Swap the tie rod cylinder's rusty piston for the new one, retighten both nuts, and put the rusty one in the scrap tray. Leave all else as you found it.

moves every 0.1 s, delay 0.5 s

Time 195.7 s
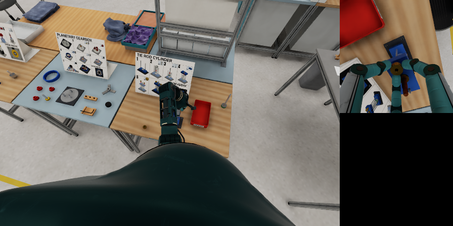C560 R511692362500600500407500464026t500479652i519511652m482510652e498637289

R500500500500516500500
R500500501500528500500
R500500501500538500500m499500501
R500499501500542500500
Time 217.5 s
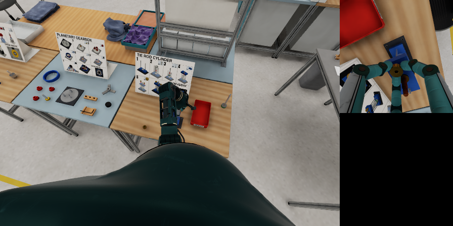C560 R511692361500600500407500464019t500482652i516509651m484509651e498637289

hold
hold
hold
R509498492
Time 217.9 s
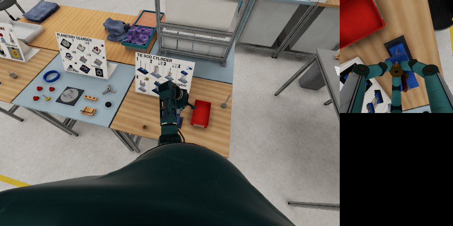C560 R511689361500600500407500464019t500482652i516509651m484509651e498637289

R518497484500501500500
R521501479
R519504479500501500500
R519507480500501500500t500518491i480487488m521487487
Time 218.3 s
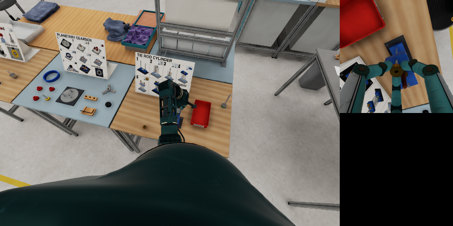C560 R511688361500600500407500464019t500482652i516509651m484509651e498637289

R519507481499501500500
R518507481499501500500
R518507480500501500500
R518507480500502500500
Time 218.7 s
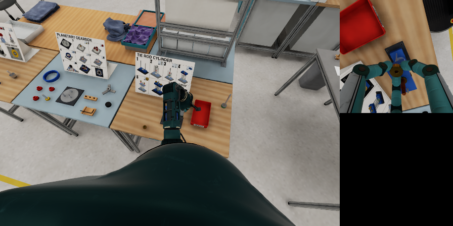C560 R517687356500600500407500464019t500482652i516509651m484509651e501640284

R517508480
R513516484500501499500
R509525487i480487488m521487487
R507528488500501500500i480487488m521487487
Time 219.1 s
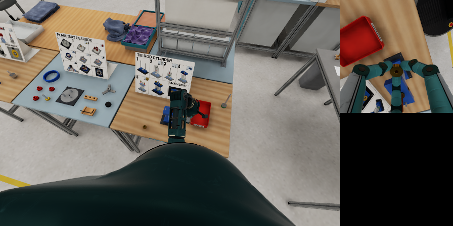C560 R526691346500600500406500466019t500483652i516509651m484509651e504644274

R506528489i480487488m521487487
R504528493500501500500i480487488m521487487
R502529496i480487488m521487487
R501530499i480487488m521487487
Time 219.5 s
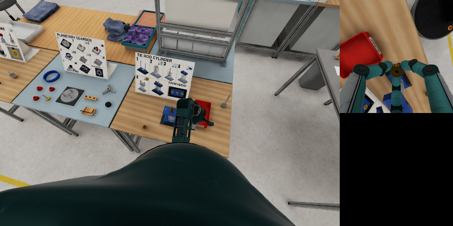C560 R533697339500600500405500468019t500483652i516509651m484509651e504646268

R501530500i480487488m521487487
R500529499i480487488m521487487
R500527499i480487488m521487487
R500522499i480487488m521487487
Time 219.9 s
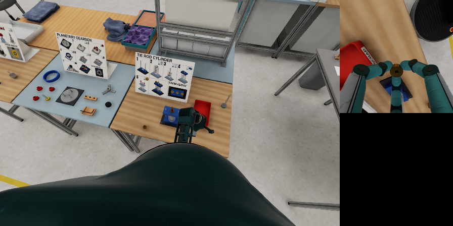C560 R535708335499600500405499469019t500483652i516509651m484509651e505647265

R501515500i480487488m521487487
R501509500i480487488m520487487
R500504500i480487488m520486487
R500502500i481487488m520486487
